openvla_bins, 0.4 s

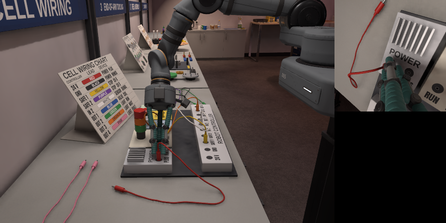R -26 119 803, -2 98 -21, -86 9 50, 16. Base. Camera 475, -2 -93 -37

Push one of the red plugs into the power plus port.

128 128 128 128 128 128 55 128 128 128
